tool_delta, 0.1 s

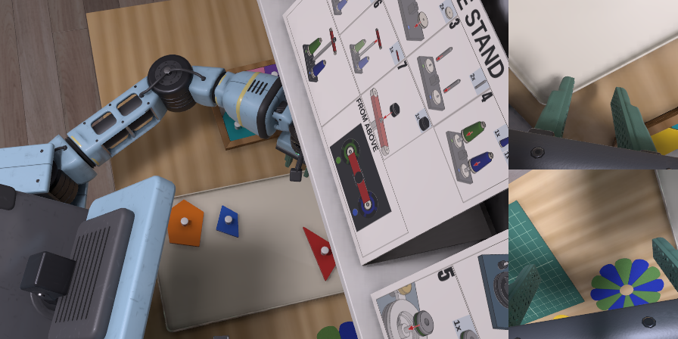R 7 1113 111, 0 100 0, -1 0 100, 110. L 177 1331 613, 0 100 0, -87 0 50, 38. Base. Camera 1399, 5 91 41, 100 -6 0

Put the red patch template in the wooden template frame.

R500500500 L538460499500500529500
